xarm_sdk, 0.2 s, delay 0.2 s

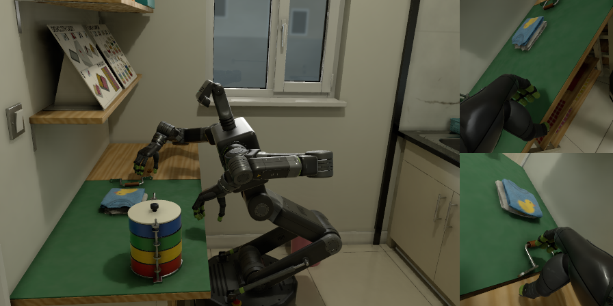R 472 -67 46, 14 17 -97, 63 74 22, 82, tips 16 -2 124, 21 94 125, 4 96 125, -12 94 122, -27 86 110. L 227 434 65, 1 -1 -100, -87 50 -1, 50, tips 15 -15 125, 21 -79 126, 4 -80 125, -13 -79 122, -27 -82 109. Base. Camera 353 1663 700, -14 -94 -31, -99 14 3
right.set_servo_cartesian([472.4, -66.9, 46.2, 167.1, -0.1, 139.5])
right.set_gripper_position(724)
right.move_thumb(15.6, -1.8, 124.3)
right.move_index(20.8, 94.3, 125.5)
right.move_middle(4.4, 95.7, 125.1)
right.move_ring(-12.1, 93.7, 121.8)
right.move_little(-26.6, 85.9, 110.1)
left.set_servo_cartesian([227.2, 434.0, 65.4, -179.5, -0.1, -119.8])
left.set_gripper_position(440)
left.move_thumb(14.9, -14.7, 124.5)
left.move_index(20.9, -79.3, 125.7)
left.move_middle(3.8, -79.6, 125.4)
left.move_ring(-12.7, -79.3, 121.9)
left.move_little(-27.3, -82.1, 109.1)
base.move(0.0, 0.0, 0.0)

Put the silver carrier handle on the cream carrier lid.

right.set_servo_cartesian([486.9, -52.0, 56.7, 171.8, 0.3, 152.8])
right.set_gripper_position(405)
right.move_thumb(15.3, 17.9, 124.3)
right.move_index(20.7, 75.8, 125.5)
right.move_middle(4.4, 76.4, 125.2)
right.move_ring(-12.1, 75.0, 121.8)
right.move_little(-27.2, 79.2, 108.8)
left.set_servo_cartesian([227.3, 433.9, 65.4, -179.6, -0.1, -119.8])
left.set_gripper_position(442)
left.move_thumb(15.0, -14.5, 124.5)
left.move_index(20.9, -79.1, 125.7)
left.move_middle(3.8, -79.3, 125.3)
left.move_ring(-12.7, -79.5, 121.9)
left.move_little(-27.2, -81.3, 109.0)
